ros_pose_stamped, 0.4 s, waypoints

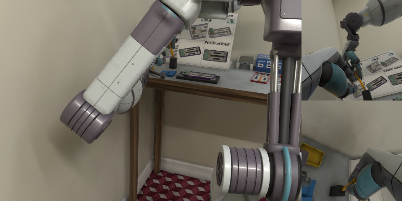R 734 342 939, 21 -24 -95, 61 79 -6, 0, tips 21 44 153, 25 68 155, 9 55 79. L 609 362 908, 88 -31 -36, -41 -10 -91, 0, tips 22 -45 154, 25 -71 155, 9 -55 93. Base. Camera -817 214 1254, 92 13 -37, 15 -99 3
right_pose: {position: {x: 0.7340, y: 0.3421, z: 0.9389}, orientation: {x: 0.315, y: 0.935, z: -0.082, w: 0.142}}
right_gripper: {position: 0.0000}
right_thumb: {thumb_x: 0.0208, thumb_y: 0.0445, thumb_z: 0.1530}
right_index: {index_x: 0.0245, index_y: 0.0677, index_z: 0.1554}
right_middle: {middle_x: 0.0088, middle_y: 0.0554, middle_z: 0.0790}
left_pose: {position: {x: 0.6091, y: 0.3622, z: 0.9075}, orientation: {x: -0.551, y: 0.613, z: -0.498, w: 0.269}}
left_gripper: {position: 0.0000}
left_thumb: {thumb_x: 0.0220, thumb_y: -0.0453, thumb_z: 0.1537}
left_index: {index_x: 0.0246, index_y: -0.0709, index_z: 0.1550}
left_middle: {middle_x: 0.0086, middle_y: -0.0545, middle_z: 0.0926}
base: {forward: 0.0000, left: 0.0000, turn_left: 0.000}

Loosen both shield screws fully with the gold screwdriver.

right_pose: {position: {x: 0.7293, y: 0.3492, z: 0.9588}, orientation: {x: 0.315, y: 0.935, z: -0.083, w: 0.141}}
right_thumb: {thumb_x: 0.0239, thumb_y: 0.0633, thumb_z: 0.1469}
right_index: {index_x: 0.0276, index_y: 0.0490, index_z: 0.1483}
right_middle: {middle_x: 0.0087, middle_y: 0.0552, middle_z: 0.0796}
left_pose: {position: {x: 0.6093, y: 0.3620, z: 0.9074}, orientation: {x: -0.551, y: 0.613, z: -0.498, w: 0.269}}
left_gripper: {position: 0.0006}
left_thumb: {thumb_x: 0.0218, thumb_y: -0.0454, thumb_z: 0.1537}
left_index: {index_x: 0.0244, index_y: -0.0708, index_z: 0.1556}
left_middle: {middle_x: 0.0086, middle_y: -0.0551, middle_z: 0.0927}
base: {forward: 0.0000, left: 0.0001, turn_left: 0.000}
